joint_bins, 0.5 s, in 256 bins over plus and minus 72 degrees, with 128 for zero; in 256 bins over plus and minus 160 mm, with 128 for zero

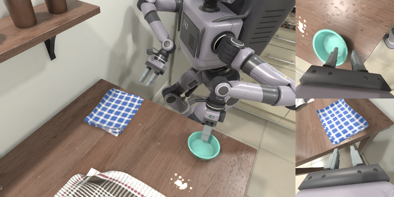R joints 105 -10 -110 102 -131 63 99, 407 154 811, 63 37 -68, 52 -86 1, 36. L joints 105 119 -99 136 -109 93 -21, 239 507 805, 16 25 -95, -57 -77 -30, 42. Torso joints 221. Camera 588 935 1486, -17 -69 -70, -97 22 2

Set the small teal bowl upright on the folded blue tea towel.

128 128 128 128 128 128 128 99 127 128 126 127 126 125 128 104 128
